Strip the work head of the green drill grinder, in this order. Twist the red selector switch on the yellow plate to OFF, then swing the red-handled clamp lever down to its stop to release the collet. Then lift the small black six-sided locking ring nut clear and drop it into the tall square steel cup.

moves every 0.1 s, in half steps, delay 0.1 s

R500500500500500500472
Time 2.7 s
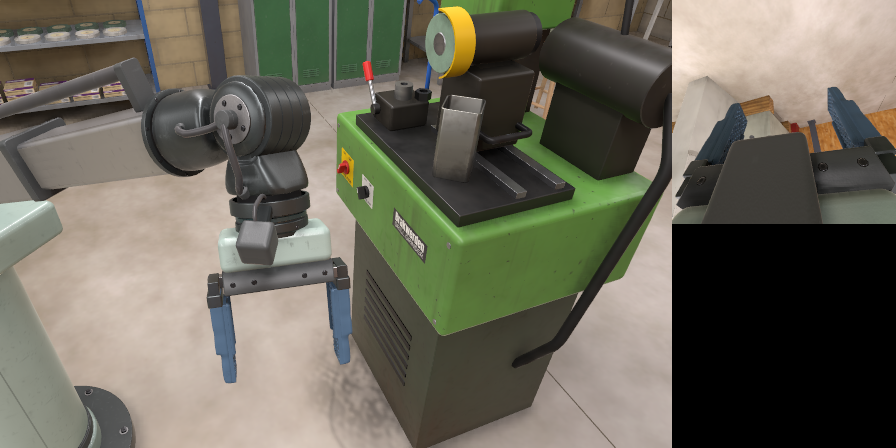C537 R488596322509591459598500521094e462553356

R500508520500498500500
R500522553500494498500
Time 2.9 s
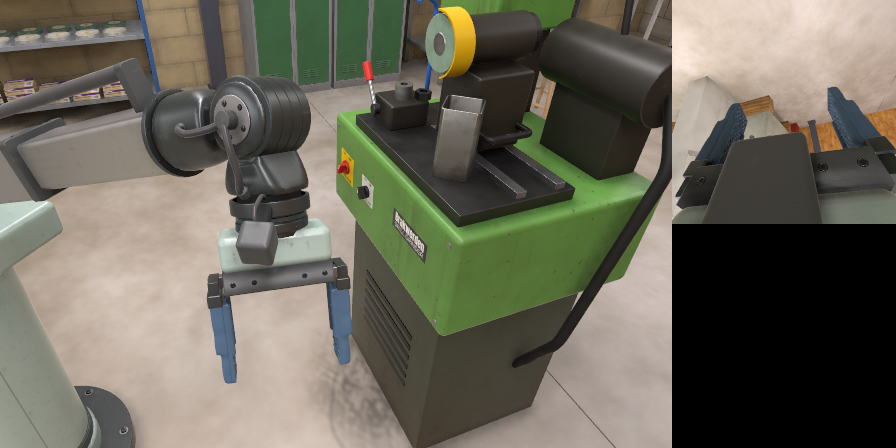C537 R488597323509591459598500521092e462553357

R501534588501494494500
R502542610501494487500
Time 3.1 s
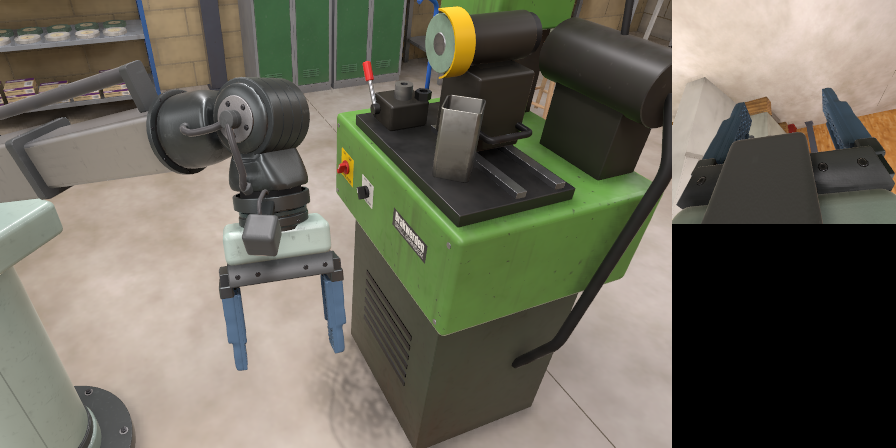C537 R488600331512591459597498524074e460557364

R506548628503496479500
R505550630506498472500
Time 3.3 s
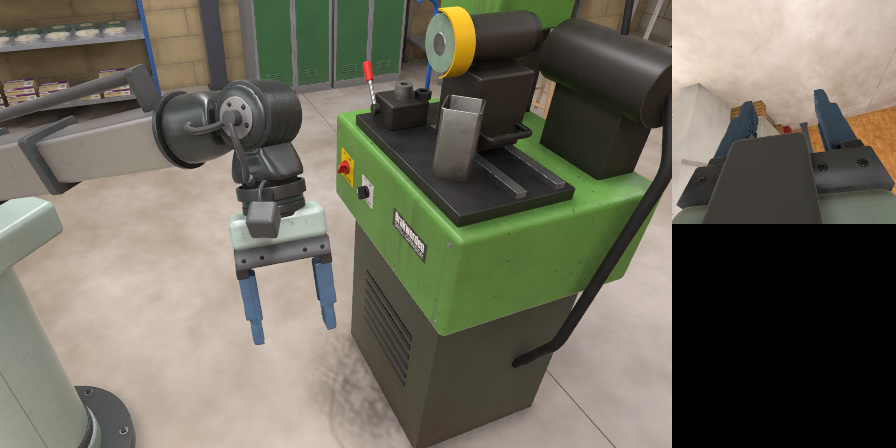C537 R488605344518590460596491525066e456562376

R507550632510502463500
R507548632517508455500
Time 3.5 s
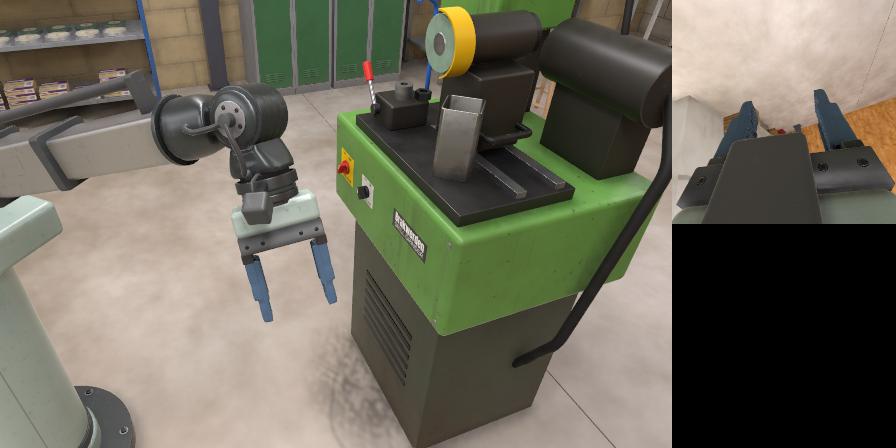C537 R489610358529588463595479524066e450568387

R507546634522512450500
R505546634527512449500
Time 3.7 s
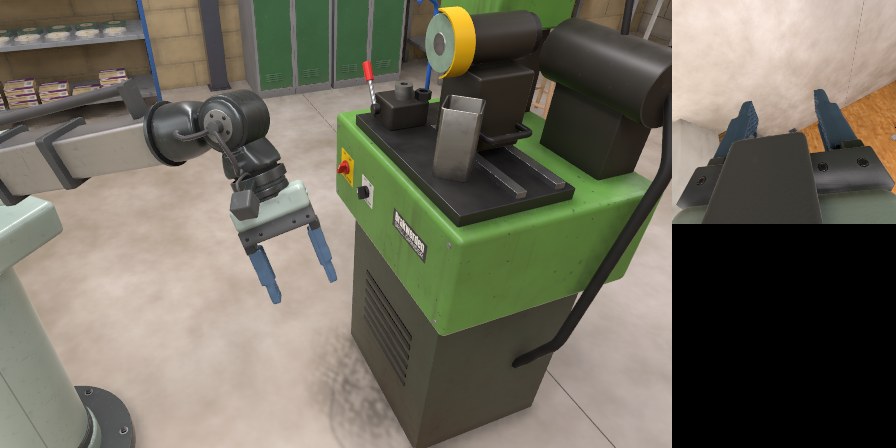C537 R490615372543584468590460518066e442574398

R505546632532512452500
R503546634537512453500
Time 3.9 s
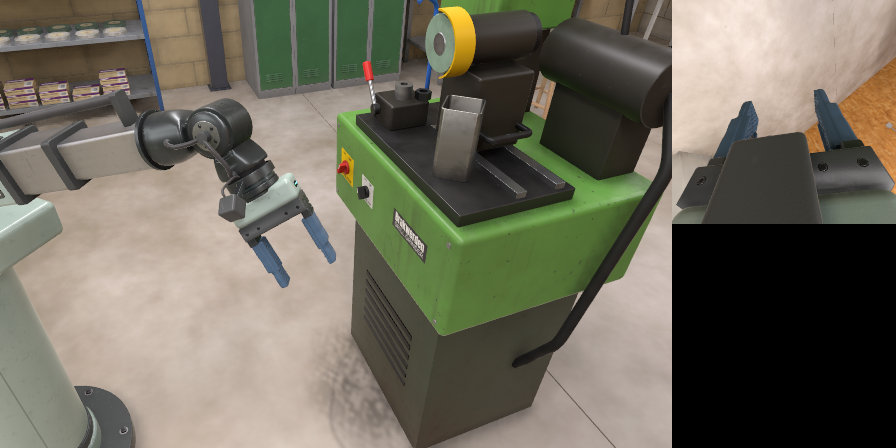C537 R490620386556579474582444509066e434582406

R506544636541512456500
R504544636546512459500
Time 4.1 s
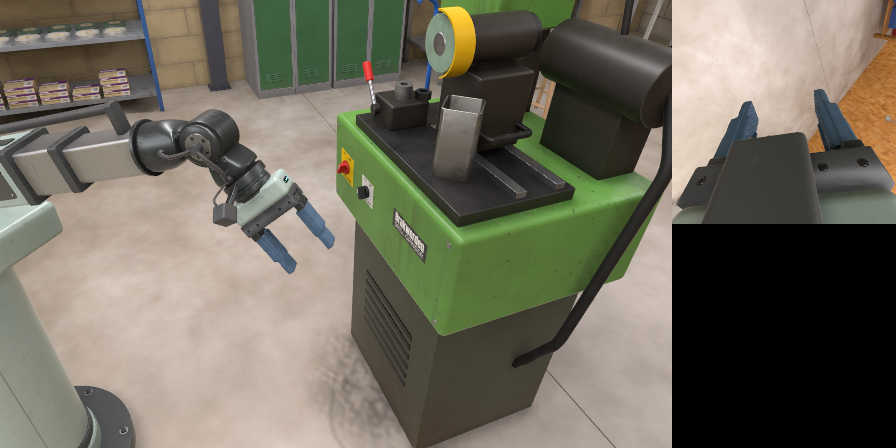C537 R490624400567572482572431497066e428589415

R504546638549512462500
R503544634552510466500
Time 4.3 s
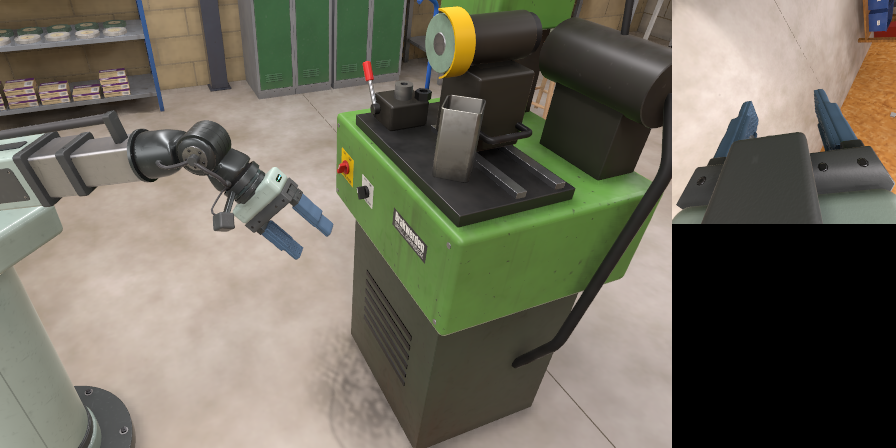C537 R491629414576564490562424481066e423597423

R505544634555510469500
R503546634557510473500
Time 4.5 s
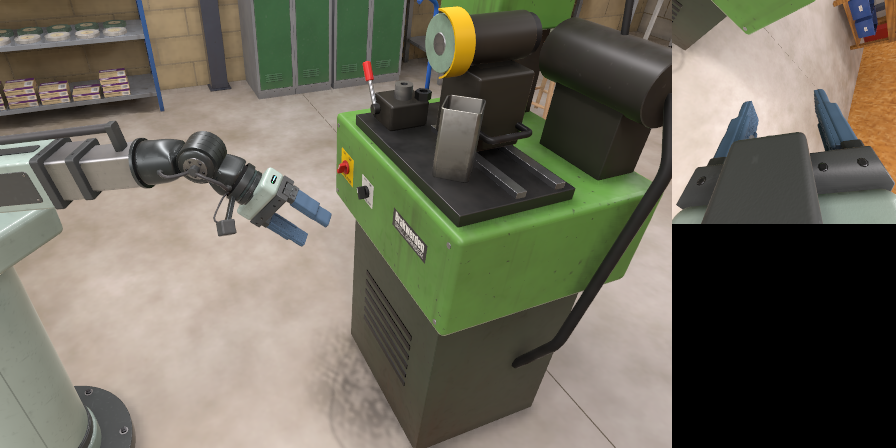C537 R491634428583556499552423464066e419605431

R503546634559508479500
R503544634559508481500
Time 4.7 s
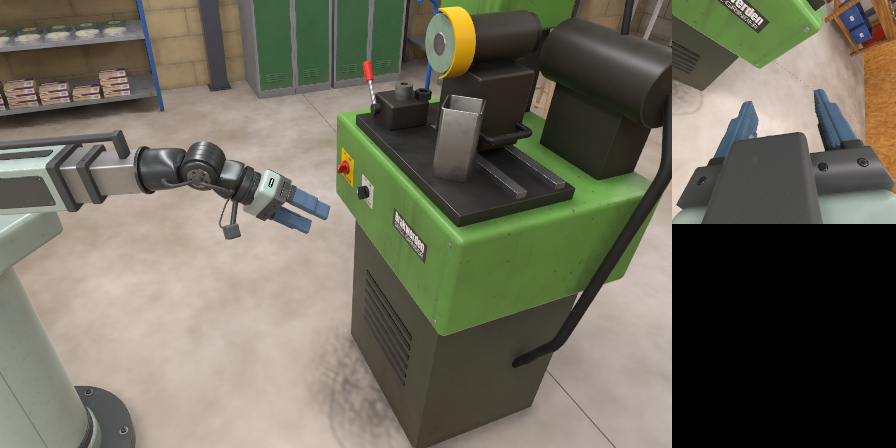C537 R491639442587548507544428446066e416613439

R505546634562508484500
R505546632562506486500
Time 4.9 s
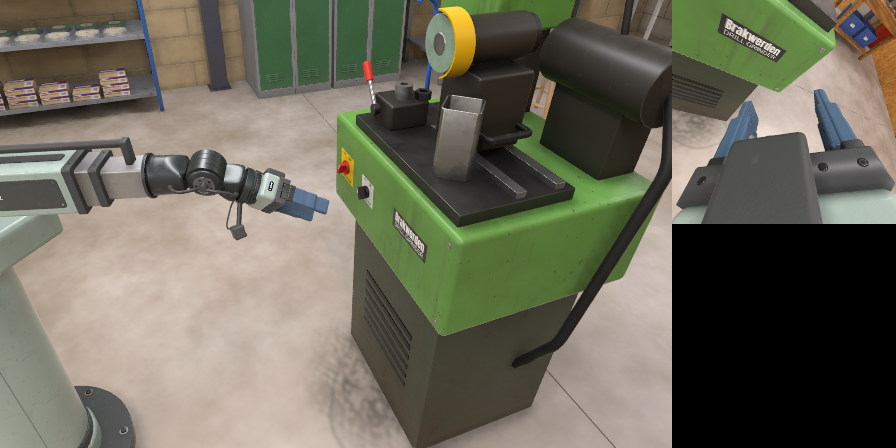C537 R492643456591540514538439430066e415621447

R505546632565506488500
R503546634565506489500
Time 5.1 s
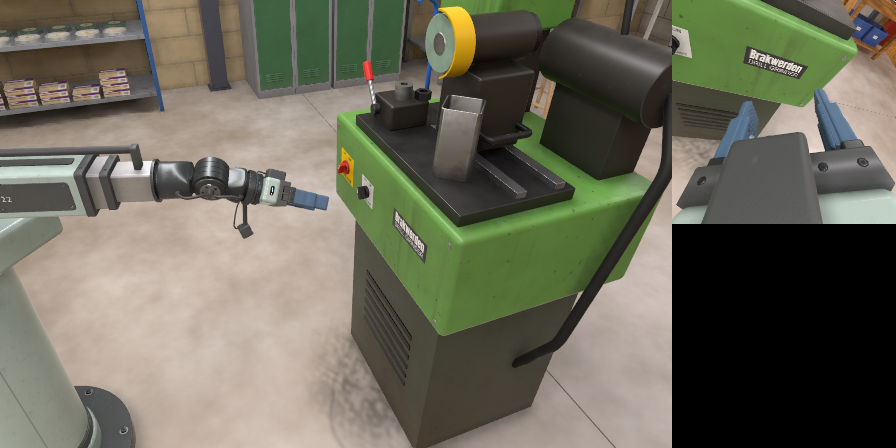C537 R492648470593532520533455417066e414629456

R503546631564504494500
R503546633565504496500
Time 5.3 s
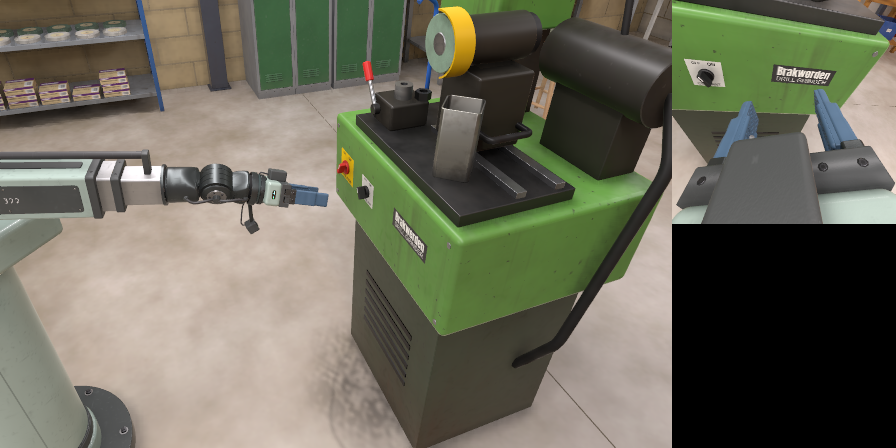C537 R492653484594524525530475408066e414636465

R501546633565504496500
R501544633565504498500
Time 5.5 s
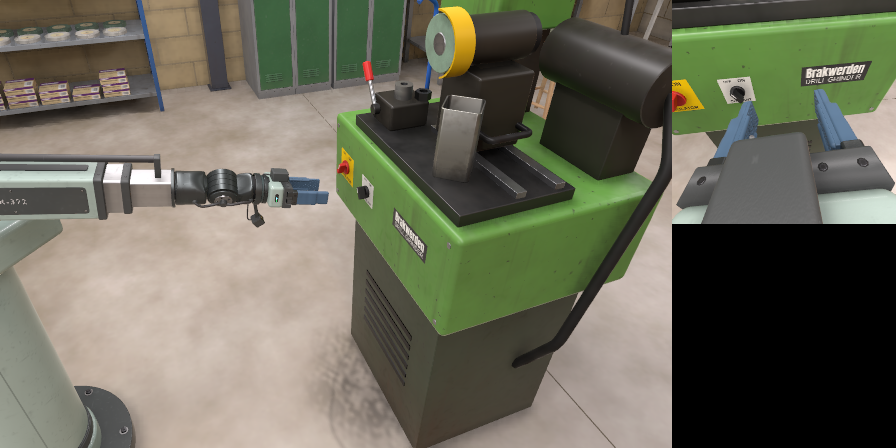C537 R492658497595516527528497404066e414644475

R500544635563502498500
R497544632555500500500
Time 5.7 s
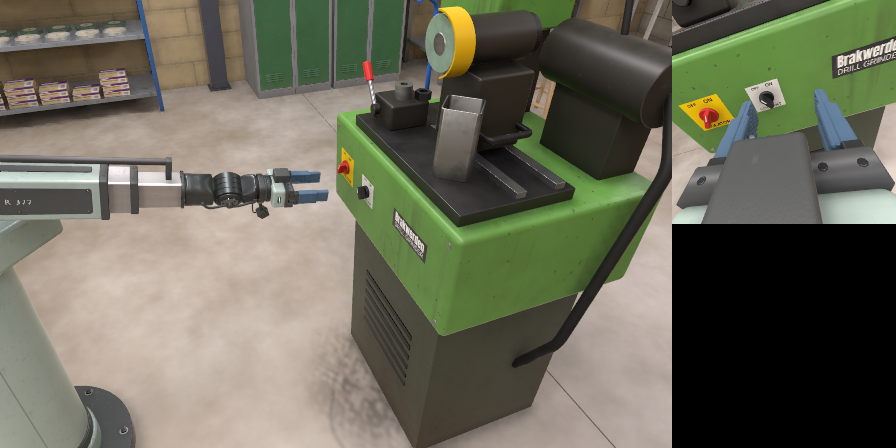C537 R492662511595509529527518405066e415652485

R495548634549498499500
R496546628539496501500
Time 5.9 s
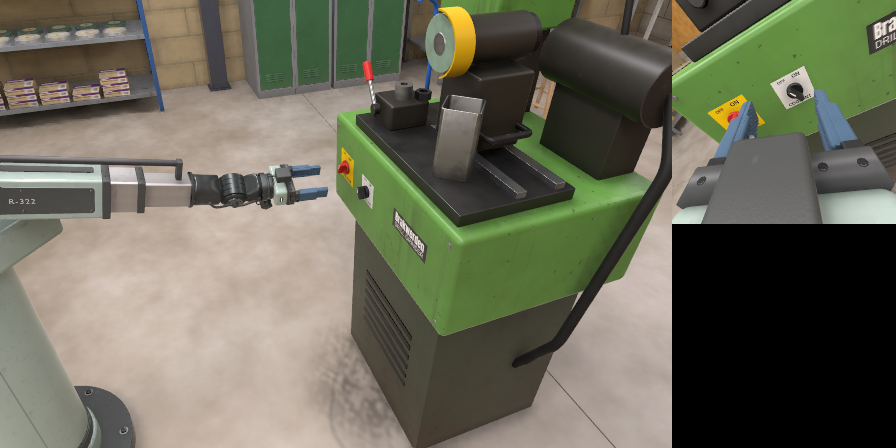C537 R492667525595503530527536411066e415659497

R495546624527494502500
R493544616517492502500
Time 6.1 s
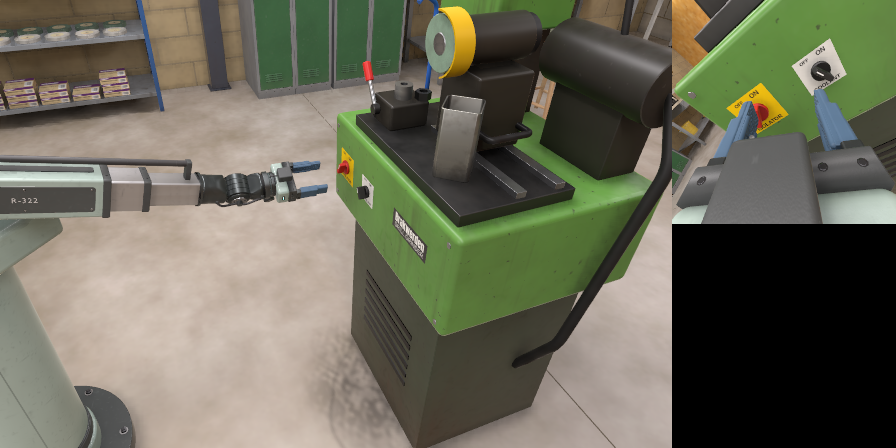C537 R491672538595500532528546416066e416665508

R497538597511492502500
R501528576505492503500
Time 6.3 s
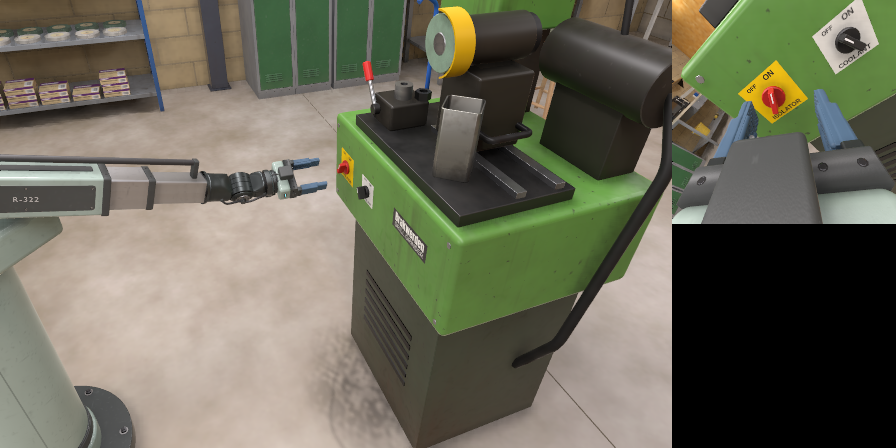C537 R491676549594499534530550419066e417669516

R502518547
R502508520
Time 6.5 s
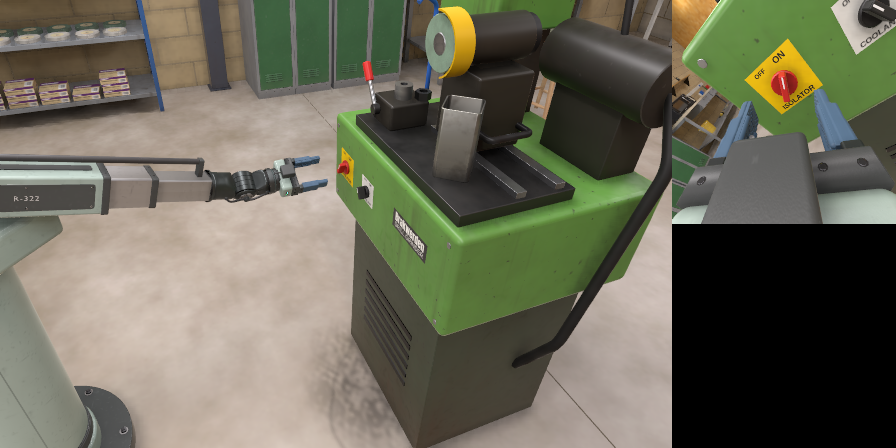C537 R491678554593500536531550419066e418671521

hold
hold
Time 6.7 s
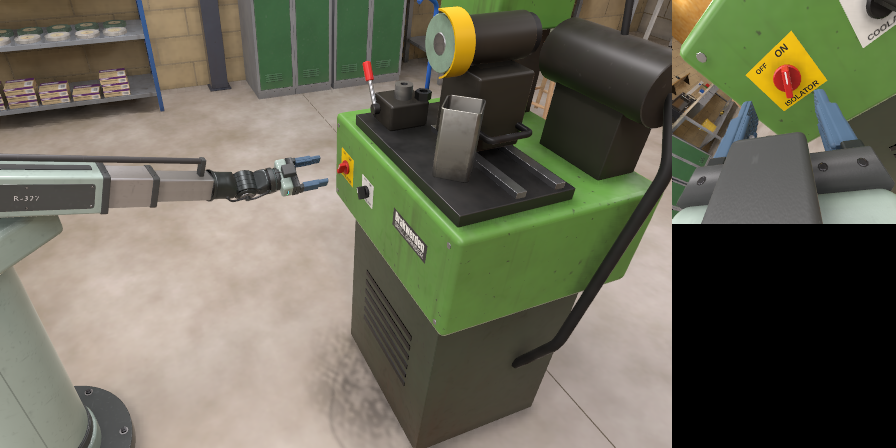C537 R491679555593500536531550419066e418671521

R502500500500498500460
R519500502500500500460
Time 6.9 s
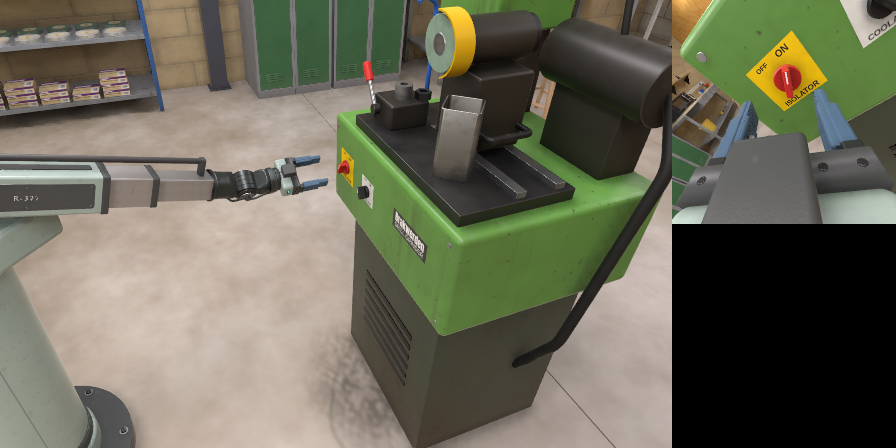C537 R491679555593500537532550420066e418671521

R540500505500500500460
R554500511
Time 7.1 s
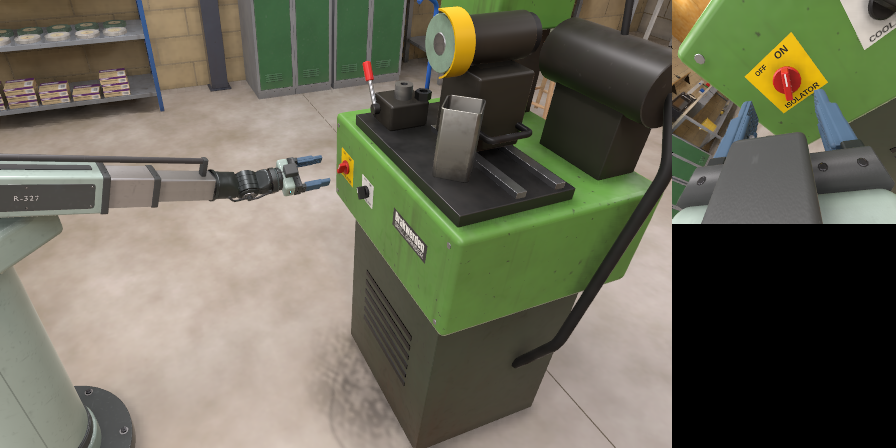C537 R495679556593500537532550419060e422671522

R556500514500500500460
R546500514500500500460
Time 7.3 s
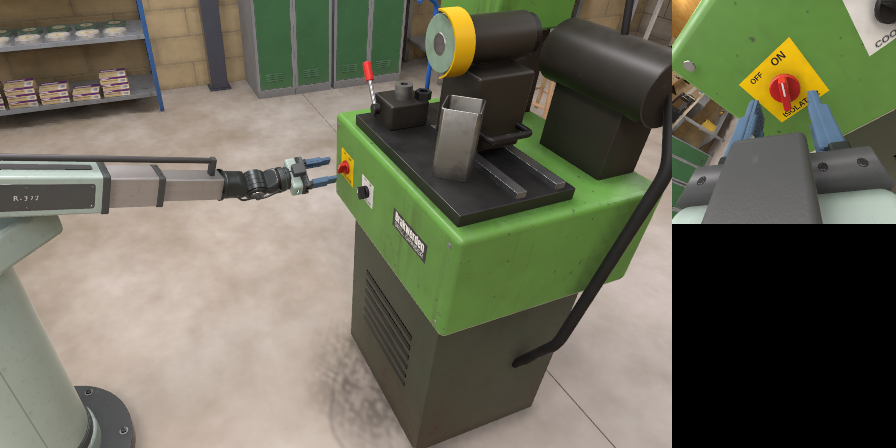C537 R501679557593500537532550420042e427671523

R531500511500500500460
R513500505500500500467
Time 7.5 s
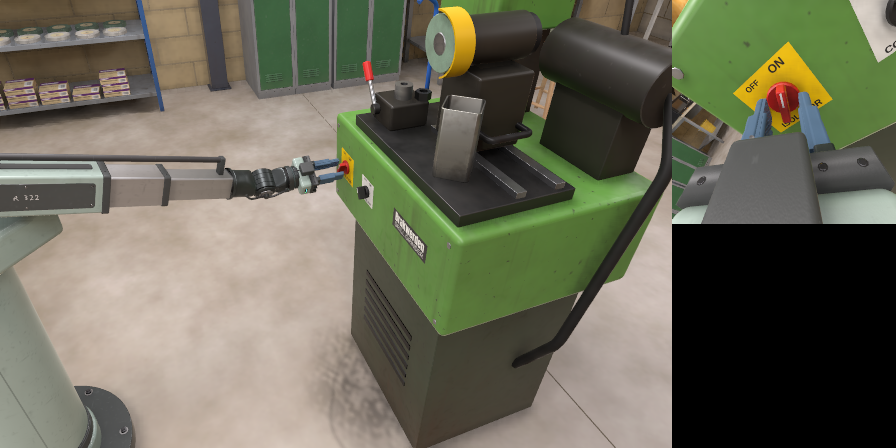C537 R505679558593500537532550420024e431671525

R504500501
hold
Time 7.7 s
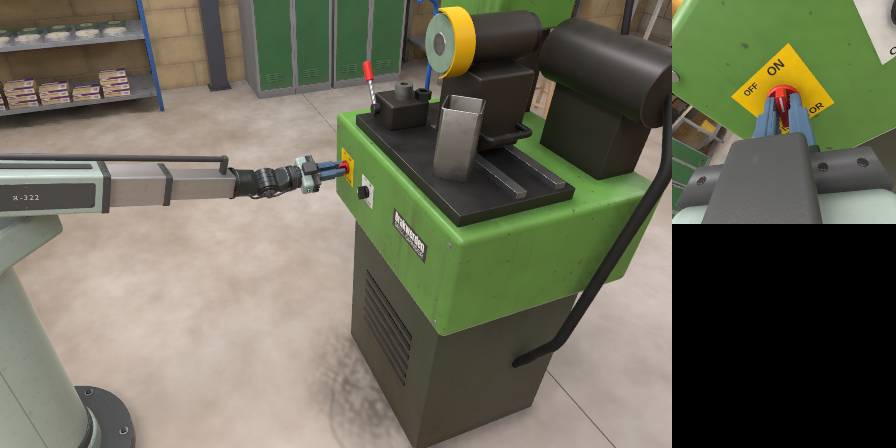C537 R505679559593500537532550420010e431671525

R500500500496500499500
R500500500477500491500
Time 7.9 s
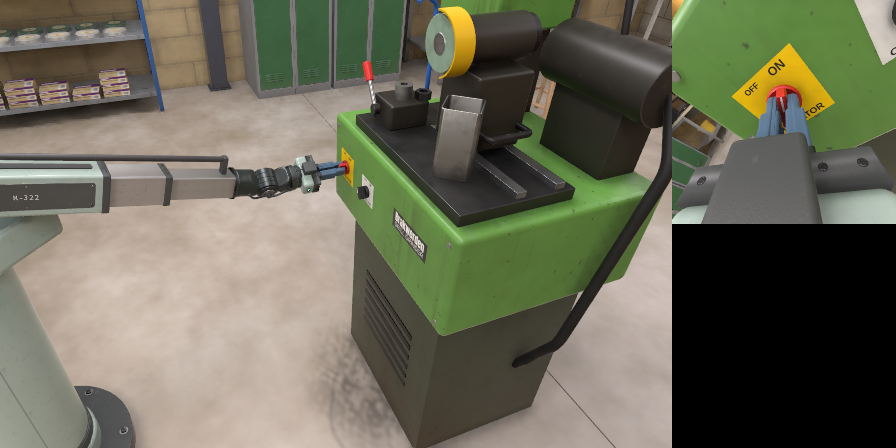C537 R505679559593500537532549419010e431671525

R500500500453500482500
R500500500430500473500
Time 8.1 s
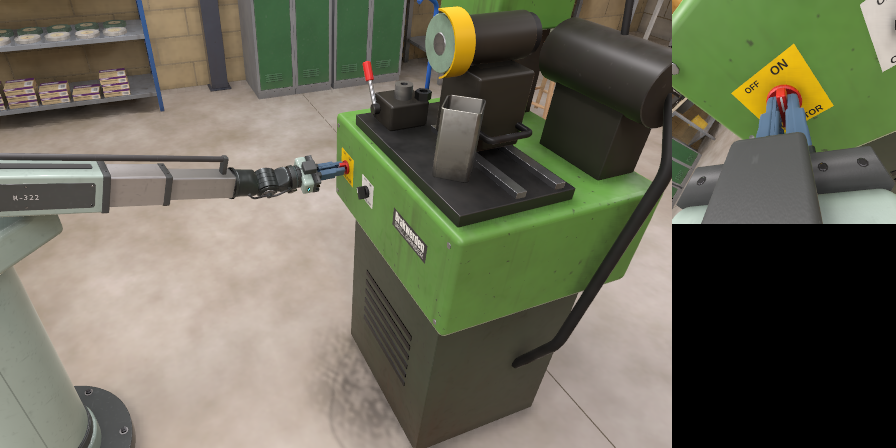C537 R505679559593500537534534413010e431671525

R500500500414500466500
R500500500414500466500
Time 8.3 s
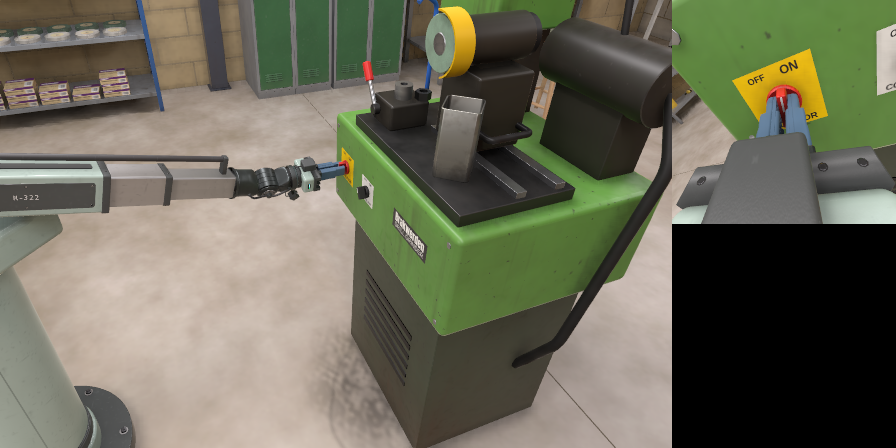C537 R505679559593500537537502407010e431671525

R500500500419500467500
R500500500435500474500
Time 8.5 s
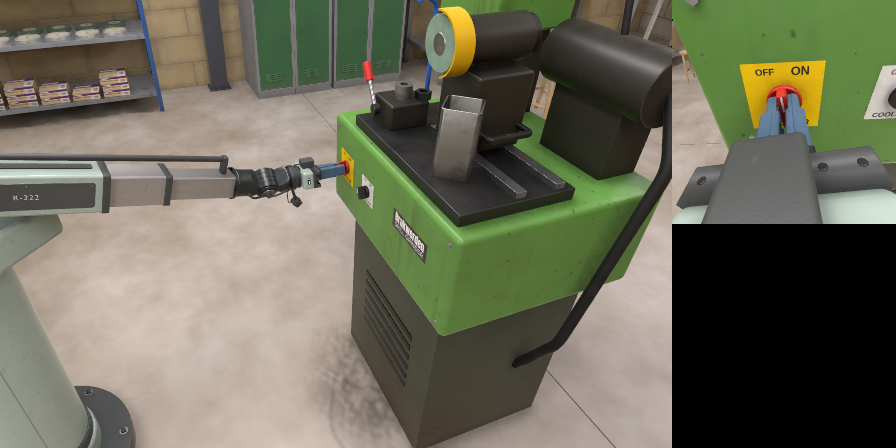C537 R505679559593500537535471411010e431671525

R500500500452500480500
R500500500475500489500
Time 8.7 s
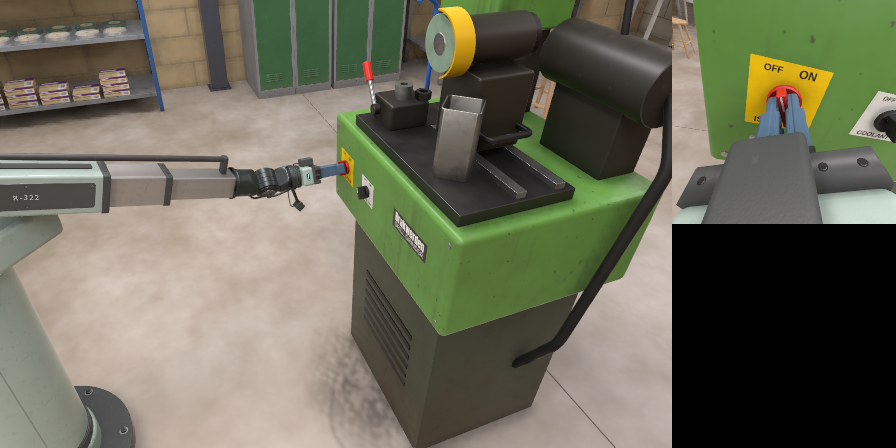C537 R505679559593500536532453418010e431671525

hold
hold
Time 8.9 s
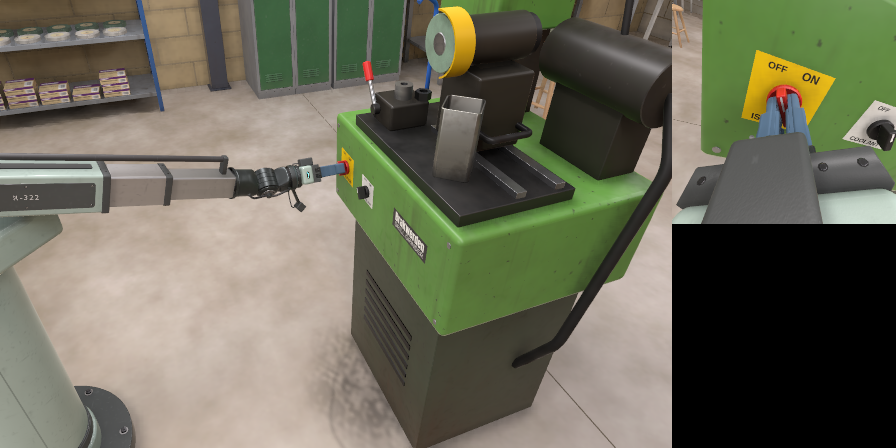C537 R505679559593500536532450419010e431671525

R500500500498500498537
hold
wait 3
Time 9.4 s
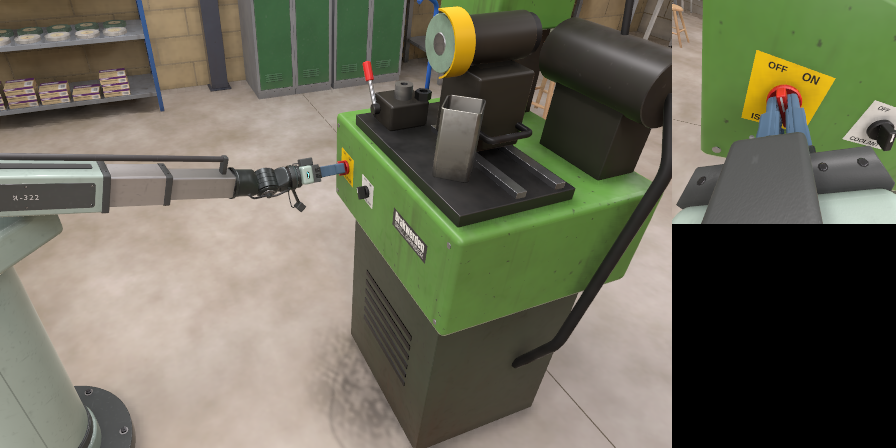C537 R505679559593500536532450420014e431671525

R500500500500500500500
hold
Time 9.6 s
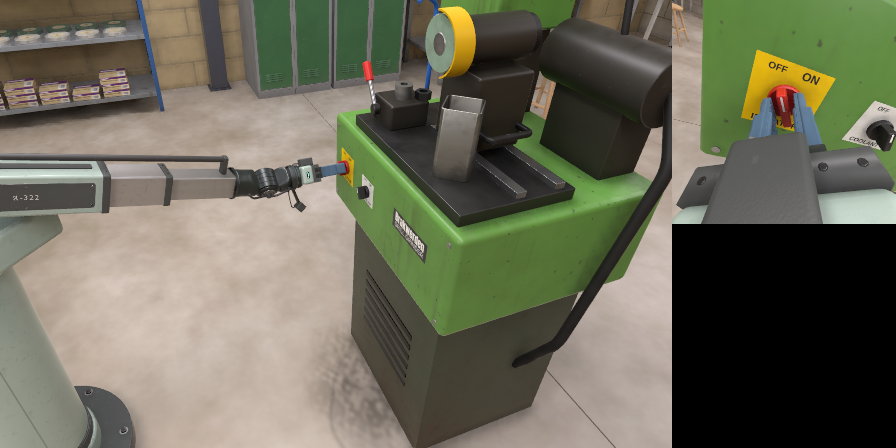C537 R505679559593500536531449420032e431671525

hold
hold
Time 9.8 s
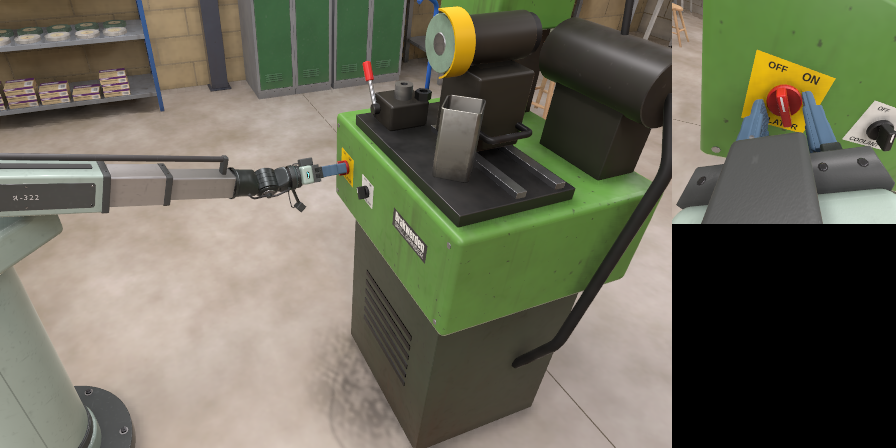C537 R505679559593500536532449420047e431671525

hold
R498498498
R482488492500498500500
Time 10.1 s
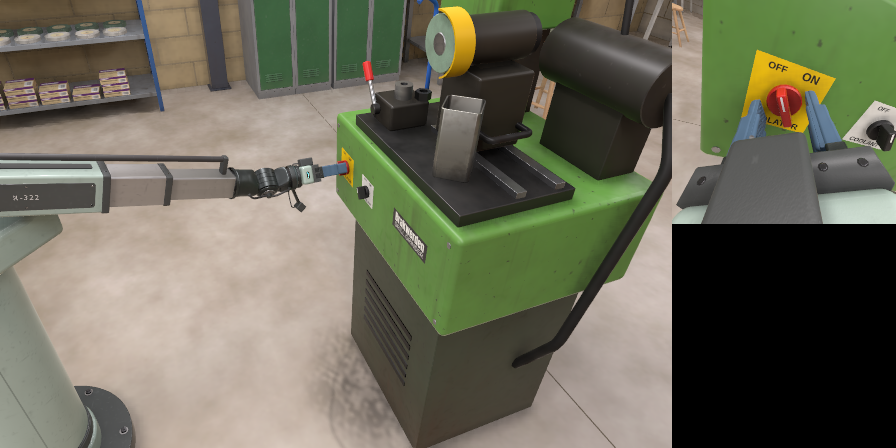C537 R505678559593500536531449420047e431671525

R464474486
R457454483500496500500
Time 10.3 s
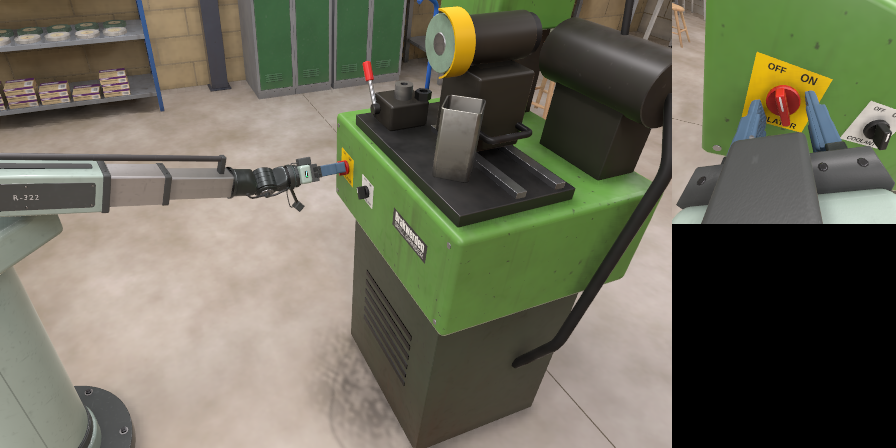C537 R502676557593500537532449420047e428669523

R464440486498492502500
R472422486492486508500
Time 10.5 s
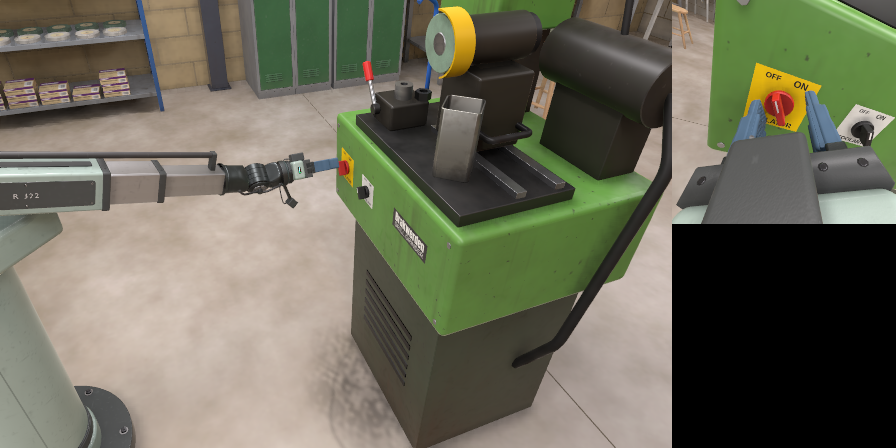C537 R498670556592501540535449421047e424663520

R477412487487482513500
R483422489485482516500
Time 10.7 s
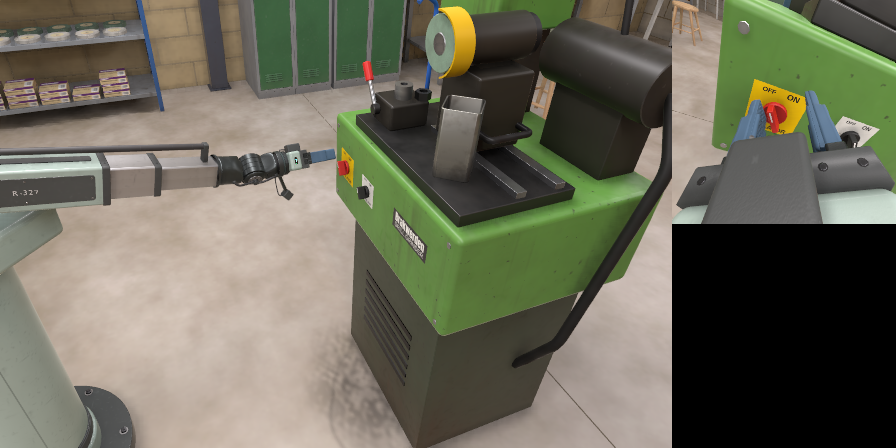C537 R495661554589507545542447426047e423652516

R492444494487486513500
R497456495488490511500
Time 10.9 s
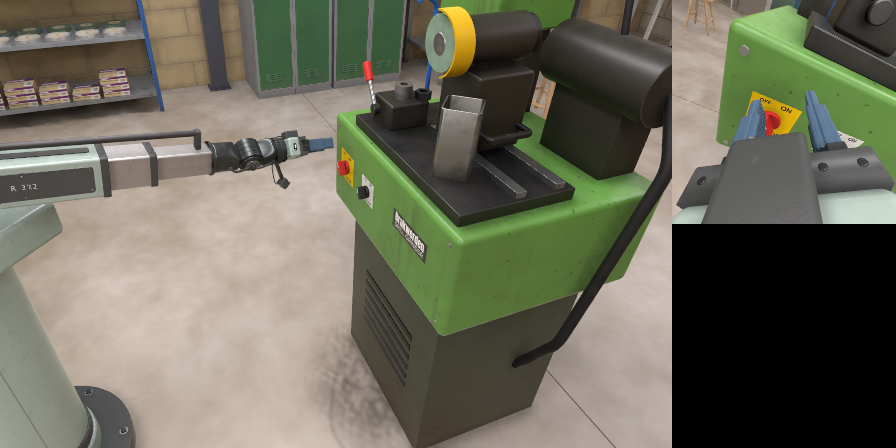C537 R494655553586514549548446431047e423643513

R497454495490492510500
R498454492488492511500
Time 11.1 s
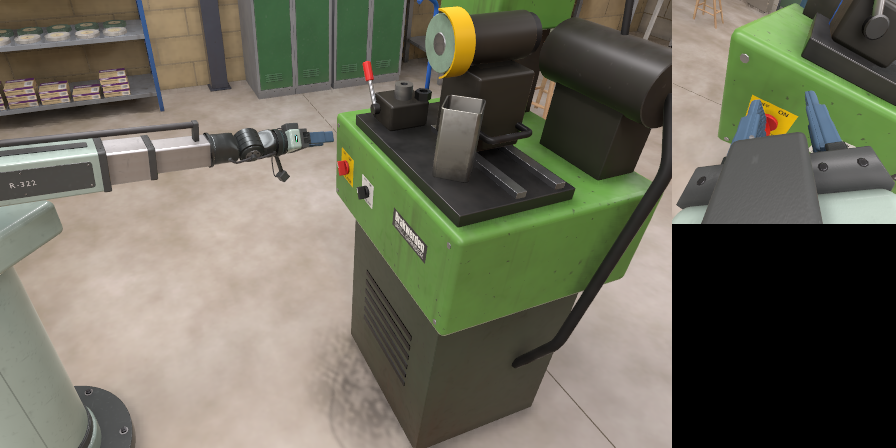C537 R494650552584519551553445435047e424637511

R502442491483490516500
R510420488476488522500
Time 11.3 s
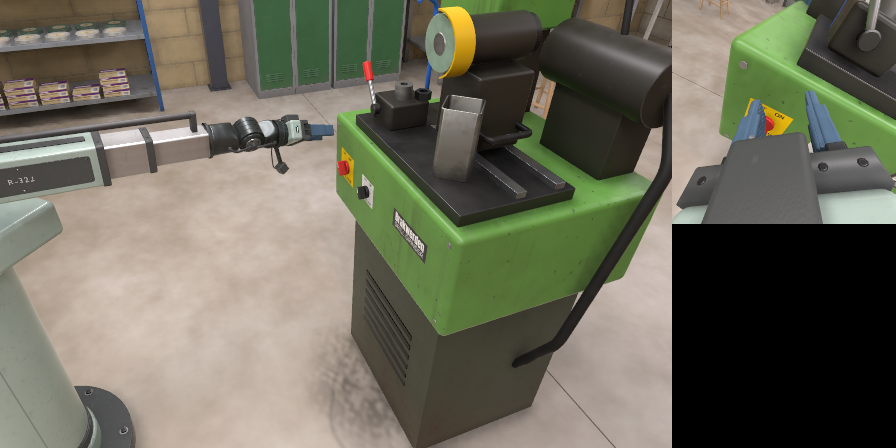C537 R494645552581527553558445440047e425629509

R517402484471488527500
R527398482466490530500
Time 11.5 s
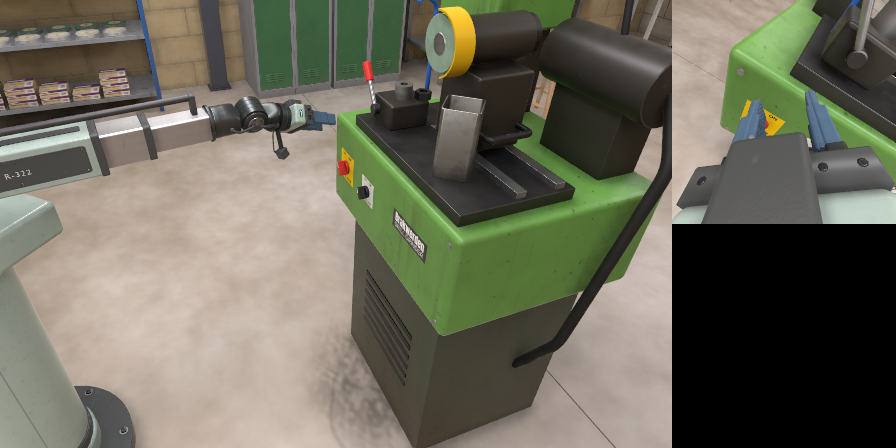C537 R495634550575540553565445448047e430613508

R538402485463494535500
R553402490460500540500
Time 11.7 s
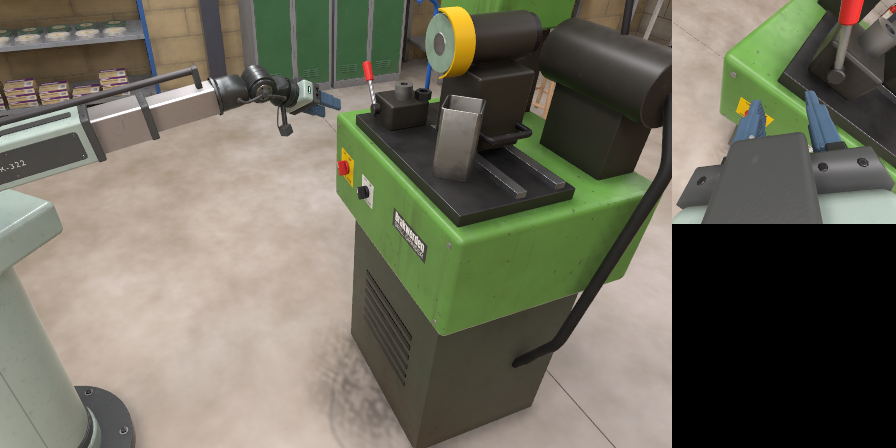C537 R499624548568555548573447457047e438597510

R567408499460504540500
R575430522468502532500
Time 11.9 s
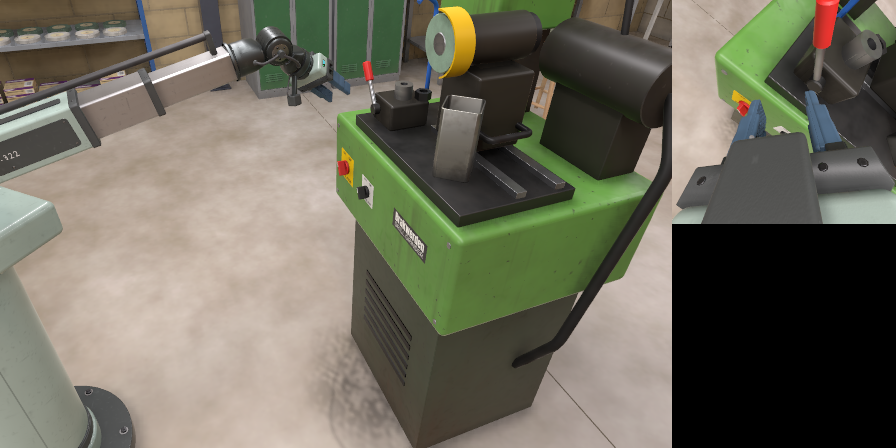C537 R506614548559571538580452464047e450579515

R575454543477500524500
R564480557487500515500
